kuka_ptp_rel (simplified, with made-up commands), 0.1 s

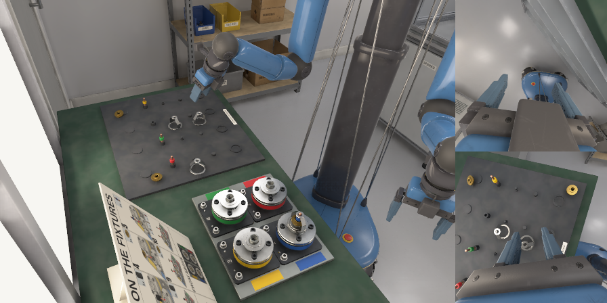R joints 29 -4 125 -27 -109 -122, 331 -465 101, -7 -46 -88, -99 16 -1, 43. L joints 4 9 105 0 -114 -4, 477 240 46, 0 0 -100, 0 -100 0, 94. Torso joints 725. Base. Camera 1133 81 704, -66 -36 -66, -49 87 2

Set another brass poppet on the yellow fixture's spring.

R: PTP_REL {A1 5.01, A2 -0.58, A3 0.55, A4 0.93, A5 0.39, A6 -0.76}
